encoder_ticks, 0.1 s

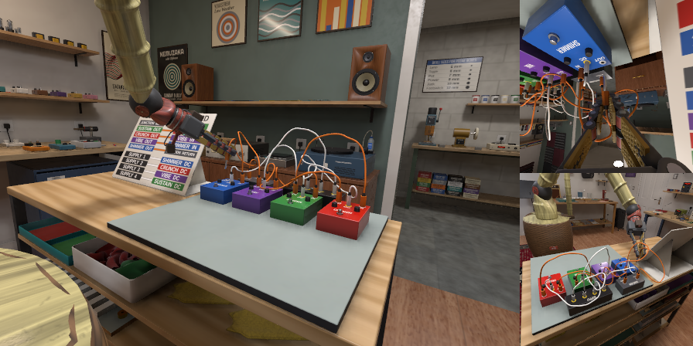R joints -42 41 19 79 -87 52 131, 754 349 150, 80 -34 -49, 39 92 -1, 11. Torso joints 256. Camera 120 -207 253, 81 55 -20, 57 -82 4
1576,2518,2259,2951,1054,2641,3541,11,256

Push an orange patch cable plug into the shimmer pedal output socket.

1579,2535,2272,2939,1022,2649,3581,0,256
